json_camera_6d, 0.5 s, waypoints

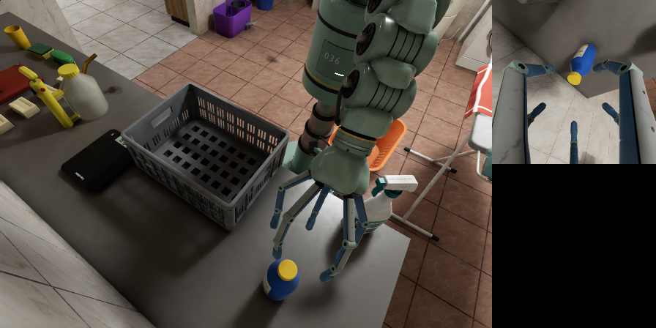R 111 151 478, -27 88 39, 76 44 -49, 125, tips 0 -69 192, 66 -21 191, 40 56 191, -40 55 191, -65 -21 191. Camera 735, 3 -57 -82
{"arm": {"position": [0.111, 0.151, 0.478], "rotation": [0.599, -0.164, 0.784, 0.755, 0.440, -0.486], "gripper": 0.125, "thumb": [0.000, -0.069, 0.192], "index": [0.066, -0.021, 0.191], "middle": [0.040, 0.056, 0.191], "ring": [-0.040, 0.055, 0.191], "little": [-0.065, -0.021, 0.191]}}

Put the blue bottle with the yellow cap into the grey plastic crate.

{"arm": {"position": [0.094, 0.207, 0.542], "rotation": [0.599, -0.164, 0.784, 0.755, 0.440, -0.485], "gripper": 0.123, "thumb": [0.000, -0.068, 0.191], "index": [0.065, -0.021, 0.191], "middle": [0.039, 0.055, 0.191], "ring": [-0.039, 0.055, 0.191], "little": [-0.065, -0.022, 0.191]}}
